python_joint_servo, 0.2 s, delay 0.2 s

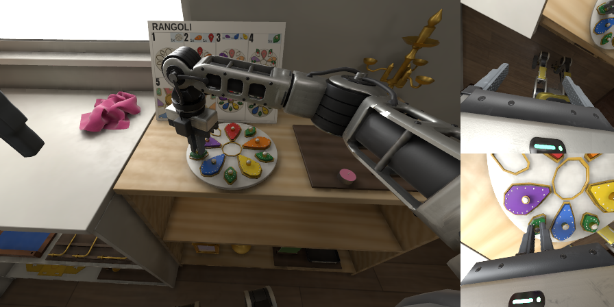R joints 82 8 -80 75 -100 96 -77, 478 12 41, 0 0 -100, -60 -80 0, 12. L joints 128 59 -85 123 -52 109 -108, 282 219 264, 0 0 -100, 0 -100 0, 110. Torso joints 329. Base. Head -10 46. Camera 119 -14 383, 68 -12 -72, -17 -98 0
right.servo_j([1.427, 0.135, -1.404, 1.313, -1.745, 1.679, -1.338])
right.gripper.move(0.012)
left.servo_j([2.228, 1.038, -1.480, 2.154, -0.901, 1.904, -1.891])
left.gripper.move(0.110)
torso.move(0.329)
base.move(0.000, 0.000, 0.000)
head.move(-0.174, 0.804)

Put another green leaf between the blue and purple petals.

right.servo_j([1.417, 0.133, -1.410, 1.308, -1.753, 1.668, -1.332])
right.gripper.move(0.032)
head.move(-0.171, 0.803)
